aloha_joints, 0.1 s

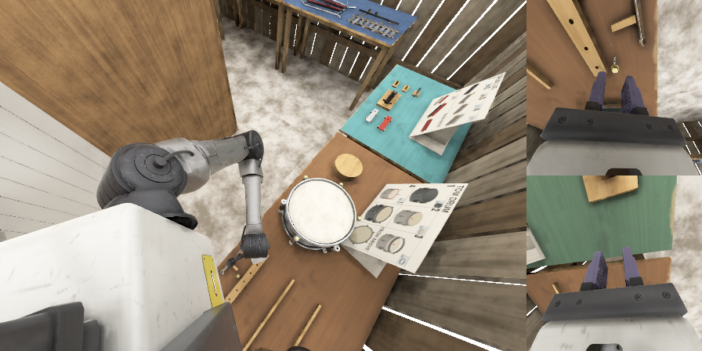R joints 26 1 -147 126 -147 95 -50, -151 -108 133, -28 -24 -93, -45 89 -9, 27. L joints 42 34 -113 126 -152 81 -75, 175 110 95, 0 0 -100, 3 100 0, 27. Torso joints 760. Base. Head 70 64. Camera 182 58 868, 15 41 -90, 94 -35 0
[0.741, 0.586, -1.975, 2.194, -2.658, 1.407, -1.307, 0.29, 0.452, 0.018, -2.562, 2.203, -2.561, 1.655, -0.880, 0.29, 0.760, 0.000, 0.000, 0.000, 1.215, 1.120]

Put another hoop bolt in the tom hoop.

[0.746, 0.582, -1.985, 2.187, -2.658, 1.398, -1.328, 0.29, 0.452, 0.018, -2.562, 2.203, -2.561, 1.655, -0.880, 0.29, 0.760, 0.000, 0.000, 0.000, 1.214, 1.120]
